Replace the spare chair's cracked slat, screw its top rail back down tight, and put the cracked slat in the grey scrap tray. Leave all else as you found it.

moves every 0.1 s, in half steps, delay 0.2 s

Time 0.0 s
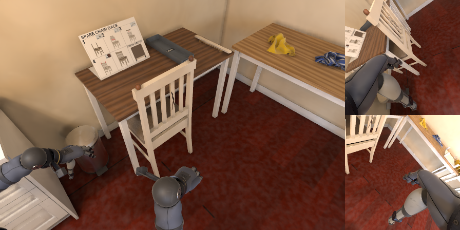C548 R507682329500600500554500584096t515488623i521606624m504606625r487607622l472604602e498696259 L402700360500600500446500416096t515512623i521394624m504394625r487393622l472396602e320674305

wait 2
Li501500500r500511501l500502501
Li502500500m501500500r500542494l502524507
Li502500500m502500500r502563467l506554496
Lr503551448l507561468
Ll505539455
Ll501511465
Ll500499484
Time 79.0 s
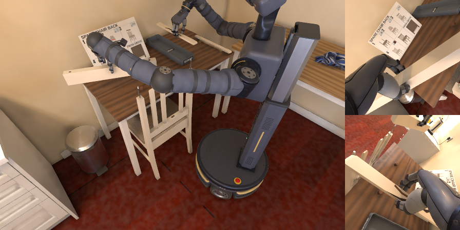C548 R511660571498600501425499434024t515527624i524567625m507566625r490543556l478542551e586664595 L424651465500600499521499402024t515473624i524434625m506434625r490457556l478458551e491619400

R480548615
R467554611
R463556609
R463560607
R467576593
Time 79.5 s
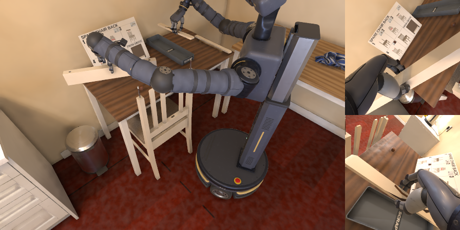C548 R505673603500600498424499435024t515527624i524567625m507566625r490543556l478542551e585661596 L424651466500600499521499402024t515473624i524434625m506434625r490457556l478458551e491619400

R472592575504502500500
R483608543
R494612512
R500574500
hold
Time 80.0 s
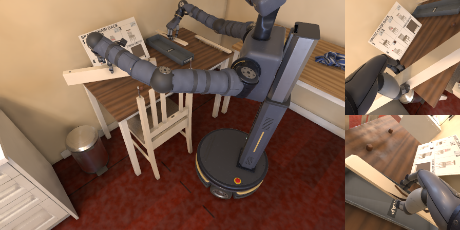C548 R499699619500600499424499435024t515527624i524567625m507566625r490543556l478542551e577662592 L424651465500600499522499402024t515473624i524434625m506434625r490457556l478458551e491619400

R500498498
hold
hold
hold
R488538502
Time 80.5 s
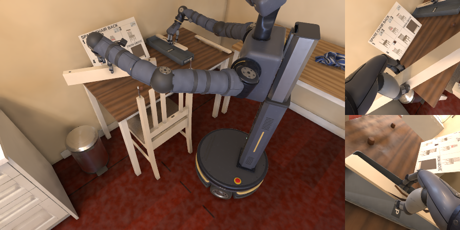C548 R499702619500600500424500435024t515527624i524567625m507566625r490543556l478542551e578664591 L424651465500600500521499402024t515473624i524434625m506434625r490457556l478458551e491619400

R476572505500498500500
R480576503
R492558500t501524492
R502538498
R502520498
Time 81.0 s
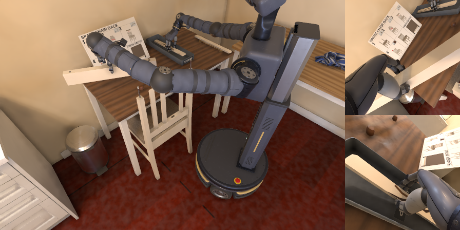C548 R495715620501600499424500435024t515527624i524567625m507566625r490543556l478542551e571663588 L424652466500600499521499402024t515473624i524434625m506434625r490457556l478458551e491619400

R502508498 Lt503467486
R500502498
hold
hold
Rt501518495i499492498m499490497
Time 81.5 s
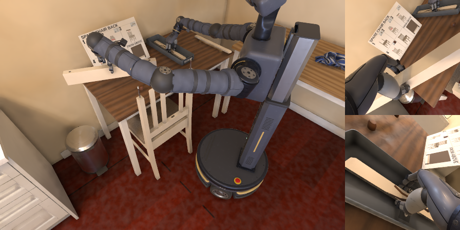C548 R496719619500600500424500435024t515527624i524566625m507566625r490543556l478542551e570665586 L424651465500600500521499402024t515473624i524434625m506434625r490457556l478458551e491619400

Rt500506499i500497499m500497499
R500500500t500499500i500501500m500501500
R500490500t500498500i500502500m500502500
R502446500t500497500i500503500m500503500
R510402500t500497500i500504500m500504500
R544406505t500492500i500508500m500509500r500498504l500499504
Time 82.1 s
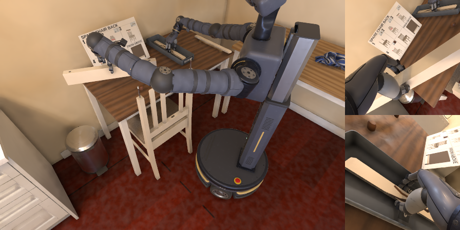C548 R496718619501600500424500435029t514524624i524568625m507568625r490543556l478542551e570665586 L424652465500600499521499402024t515473624i524434625m506434625r490457556l478458551e491619400

R582438511i500507500r500499504l500499503e591514539
R613470521r500498507l501498506
R627488526l500500503
R631494530r500500504l500500503
R631496530t501500500r500500502l500500502
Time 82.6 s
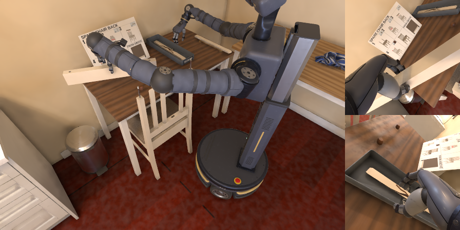C548 R518700623500600500424500435045t514517624i524577625m507577625r490541562l479540556e596668597 L424651466500600499521499402024t515473624i524434625m506434625r490457556l478458551e491619400

R627502530r500500502
R625508530
R625506528r500500502l500500501
R623502524e604454497
R611500523e592438495
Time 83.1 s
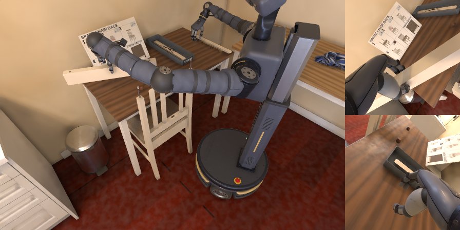C548 R548700631500600500424500435046t515516624i524577625m507577625r490541565l478540558e620666599 L424651465500600500521499402024t515473624i524434625m506434625r490457556l478458551e491619400

R599500521l501499501e568462490
R591508519e549496482
R589532517e541522477
R576544514500502498500e531528479
R544532507
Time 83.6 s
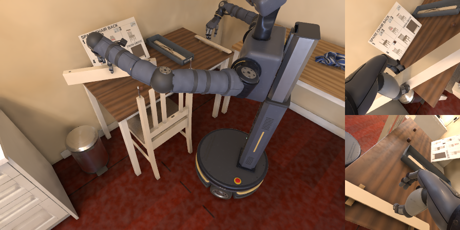C548 R578703637499600500424500435046t515516624i524577625m507577625r490541566l479539560e644658596 L424651465500600500522499402024t515473624i524434625m506434625r490457556l478458551e491619400

R514510502
R502500500
hold
R502508498500498500500
R500530490500496500500
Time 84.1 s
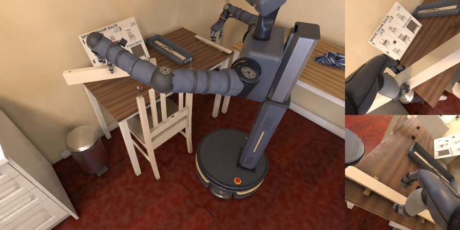C548 R584707638500600500424500435046t515516624i524577625m507577625r490541566l479539560e646661594 L424651465500600499522499402024t515473624i524434625m506434625r490457556l478458551e491619400

R498548484500496500500
R496546488
R496532496
R498516500
hold
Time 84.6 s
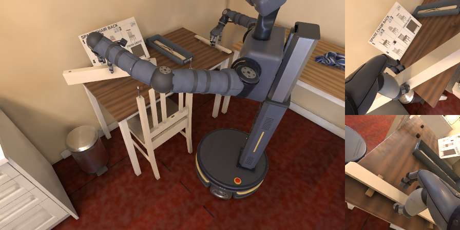C548 R583716636500600500425500434046t515516624i524577625m507577625r490541566l479539560e646664593 L424651466500600499521499402024t515473624i524434625m506434625r490457556l478458551e491619400

R502500500
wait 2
Rt500502500i500498500m500498500
R500500500t500510500i500490500m500490500
R500502500t500512500i500488500m500488500
R502504500t500511500i500488500m500487500
R502504500t500501500i500499500m500498500
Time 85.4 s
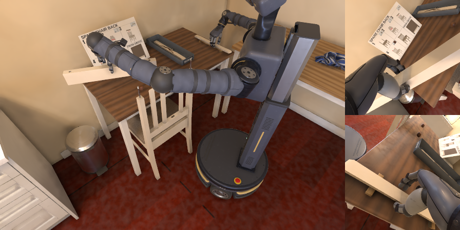C548 R583717636500600500425500434030t515524624i524569625m507569626r490541566l479539560e645665593 L424651465500600499521499402024t515473624i524434625m506434625r490457556l478458551e491619400

R502504500t501512497i499495498m499495497r500500498l500501498
Rt502524492i498490496m499491495r500500497l500500497
Rt503530489i498486495m499487494l501500497
Rt503528490r500500497l501500497
Rt503529489i498484495m499485494r500500497
